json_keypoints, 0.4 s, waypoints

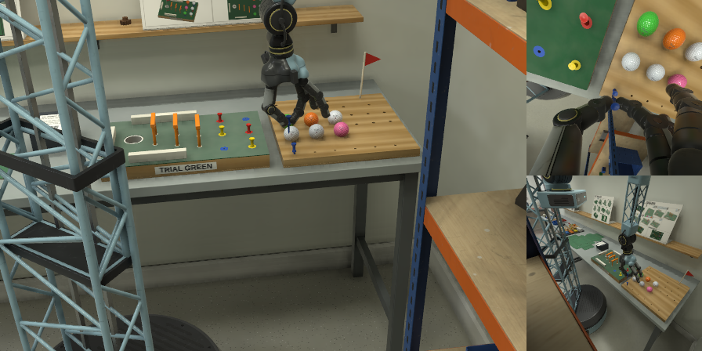R 492 -229 104, 8 -4 -100, 85 -53 9, 3, tips 0 -14 175, 30 94 176, 0 12 178, -30 94 176. Base. Camera -861 -1033 832, 73 48 -50, 53 -85 -3
{"arm": {"points": [481.7, -224.9, 223.1, 482.2, -223.4, 102.5, 501.3, -235.2, 104.6], "thumb": [0.0, -13.8, 175.4], "index": [30.3, 94.4, 175.9], "middle": [0.0, 12.0, 177.9], "ring": [-30.3, 94.3, 175.9]}, "base": [0.0, 0.0, 0.000]}

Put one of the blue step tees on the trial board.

{"arm": {"points": [436.1, -163.5, 232.8, 439.5, -159.1, 112.6, 458.7, -164.2, 114.6], "thumb": [0.0, -5.6, 172.0], "index": [30.3, 94.2, 175.8], "middle": [0.0, -0.8, 172.4], "ring": [-30.3, 94.1, 175.9]}, "base": [0.6, 0.0, 0.000]}
